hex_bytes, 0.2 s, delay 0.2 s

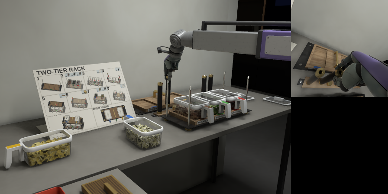R 116 286 1385, 0 100 0, -17 0 98, 17, tips 15 31 122, 24 62 123, 6 64 123, -8 29 68, -16 31 59. Base. Camera 1274, 0 27 96, 100 0 0

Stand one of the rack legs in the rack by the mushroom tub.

8137C35D57FF7FD79DFA980080D8007FF7F38008008008008017FA7EE800800800800800800
